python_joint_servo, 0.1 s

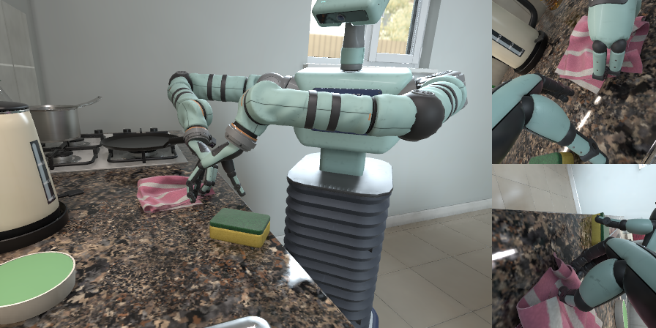R joints 47 91 -49 126 83 -39 -6, 466 -269 14, 37 -13 -92, 42 91 4, 15, tips 13 27 102, 17 53 104, 3 56 104. L joints 94 9 -66 64 -127 72 173, 519 -186 38, -3 6 -100, -49 87 7, 81, tips 13 10 103, 18 -89 104, 3 -89 105. Torso joints 222. Camera 1005 99 266, -87 -40 -28, -42 91 2
right.servo_j([0.823, 1.595, -0.859, 2.205, 1.443, -0.674, -0.104])
right.gripper.move(0.015)
right.move_thumb(0.013, 0.027, 0.102)
right.move_index(0.017, 0.053, 0.104)
right.move_middle(0.003, 0.056, 0.104)
left.servo_j([1.644, 0.157, -1.153, 1.109, -2.217, 1.260, 3.020])
left.gripper.move(0.081)
left.move_thumb(0.013, 0.010, 0.103)
left.move_index(0.018, -0.089, 0.104)
left.move_middle(0.003, -0.089, 0.105)
torso.move(0.222)

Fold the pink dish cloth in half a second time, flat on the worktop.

right.servo_j([0.821, 1.594, -0.859, 2.204, 1.443, -0.670, -0.107])
right.move_thumb(0.013, 0.025, 0.103)
right.move_middle(0.003, 0.054, 0.104)
left.move_middle(0.003, -0.090, 0.105)
